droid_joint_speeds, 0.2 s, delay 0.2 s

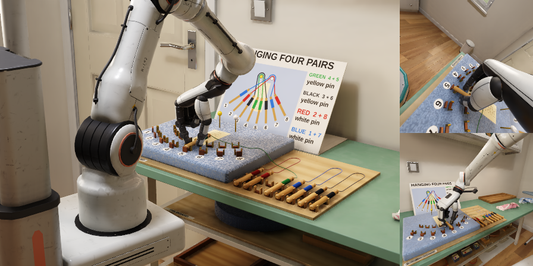R joints -16 23 104 23 72 -135, 504 269 75, 0 0 -100, -29 96 0, 8, tips 21 46 177, 23 87 178, 9 63 102, -14 57 92, -30 55 82. Torso joints 453. Camera -602 -1124 713, 60 73 -33, 78 -63 0

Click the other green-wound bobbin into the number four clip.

[0.01, -0.12, -0.05, -0.12, 0.16, 0.08, 0.94, 0.000, 0.000, 0.000, 0.000, 0.000, 0.000, 0.000, 0.001, 0.005, 0.000, -0.001, 0.005, 0.000, 0.000, 0.000, 0.000]
